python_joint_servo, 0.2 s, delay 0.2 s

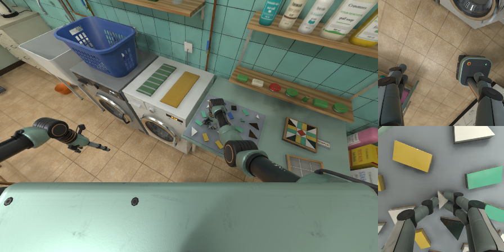R joints 32 -9 47 -8 -79 -32, 564 -149 25, 0 -1 -100, 79 62 -1, 8, tips 0 -13 146, 12 13 147, -12 13 147. L joints -30 80 103 73 -63 104, 346 512 156, 0 0 -100, 0 -100 0, 126, tips 0 75 145, 12 -74 147, -12 -74 147. Torso joints 856. Base. Camera 119 3 801, 50 0 -87, 0 -100 0
right.servo_j([0.552, -0.158, 0.812, -0.142, -1.375, -0.552])
right.gripper.move(0.008)
right.move_thumb(0.000, -0.013, 0.146)
right.move_index(0.012, 0.013, 0.147)
right.move_middle(-0.012, 0.013, 0.147)
left.servo_j([-0.518, 1.392, 1.801, 1.273, -1.107, 1.823])
left.gripper.move(0.126)
left.move_thumb(0.000, 0.075, 0.145)
left.move_index(0.012, -0.074, 0.147)
left.move_middle(-0.012, -0.074, 0.147)
torso.move(0.856)
base.move(0.000, 0.000, 0.000)

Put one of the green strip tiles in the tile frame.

right.servo_j([0.546, -0.159, 0.832, -0.142, -1.387, -0.554])
right.gripper.move(0.000)
right.move_thumb(0.000, -0.007, 0.143)
right.move_index(0.012, 0.009, 0.145)
right.move_middle(-0.012, 0.009, 0.145)
left.servo_j([-0.522, 1.397, 1.802, 1.276, -1.103, 1.825])
